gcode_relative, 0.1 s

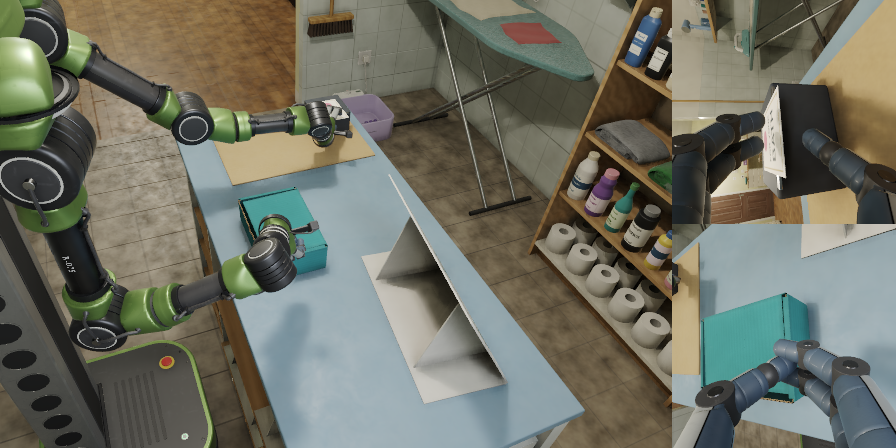R 485 -160 162, 47 44 -76, 0 -87 -50, 0, tips 0 2 141, 12 0 144, -12 0 144. L 815 374 80, 62 74 -25, -16 -19 -97, 31, tips 0 24 145, 12 -24 146, -12 -24 146. Base. Camera 190 -946 1025, 32 65 -69, 92 -40 6

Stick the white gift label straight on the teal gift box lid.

T1 G91 G1 X0.0 Y0.0 Z0.0 A0.0 B0.0 C0.0 S0.3
T2 G91 G1 X0.2 Y0.4 Z0.3 A0.0 B0.0 C0.0 S27.8
T2 M100 (thumb) 0.0 -0.5 1.0
T2 M100 (index) 0.0 1.5 0.8
T2 M100 (middle) 0.0 1.5 0.8
